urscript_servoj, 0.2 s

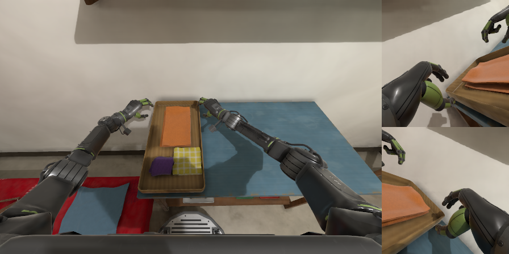R joints 48 23 -66 59 13 5 41, 675 -62 845, 54 38 -75, 62 43 66, 50, tips 15 15 124, 24 79 125, 6 79 125, -10 40 66, -22 39 59. L joints 40 29 -34 43 141 -40 -106, 671 242 842, 56 -44 -70, -55 43 -71, 50, tips 15 -15 125, 24 -79 125, 6 -79 125, -10 -40 67, -22 -39 59. Torso joints 449. Base. Head 0 51. Camera 100 1 1412, 62 0 -78, 0 -100 0
servoj([0.8368, 0.4084, -1.1491, 1.0257, 0.2285, 0.0878, 0.7137]) # right
rq_move(123) # right
set_thumb([0.015, 0.015, 0.124]) # right
set_index([0.024, 0.079, 0.125]) # right
set_middle([0.006, 0.079, 0.125]) # right
set_ring([-0.010, 0.040, 0.066]) # right
set_little([-0.022, 0.039, 0.059]) # right
servoj([0.6933, 0.5057, -0.5853, 0.7451, 2.4630, -0.6964, -1.8442]) # left
rq_move(123) # left
set_thumb([0.015, -0.015, 0.125]) # left
set_index([0.024, -0.079, 0.125]) # left
set_middle([0.006, -0.079, 0.125]) # left
set_ring([-0.010, -0.040, 0.067]) # left
set_little([-0.022, -0.039, 0.059]) # left
set_torso([0.449])
set_base([0.000, 0.000, 0.0000])
set_head([0.0018, 0.8986])

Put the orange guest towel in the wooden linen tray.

servoj([0.8684, 0.4117, -1.1736, 1.1447, 0.2550, -0.1518, 0.7418]) # right
rq_move(91) # right
set_thumb([0.015, 0.008, 0.124]) # right
set_index([0.024, 0.086, 0.125]) # right
set_middle([0.006, 0.086, 0.125]) # right
set_little([-0.021, 0.039, 0.059]) # right
rq_move(124) # left
set_thumb([0.015, -0.014, 0.125]) # left
set_index([0.024, -0.080, 0.125]) # left
set_middle([0.006, -0.078, 0.125]) # left
set_little([-0.021, -0.039, 0.059]) # left
set_base([0.000, 0.000, -0.0001])
set_head([0.0017, 0.8968])
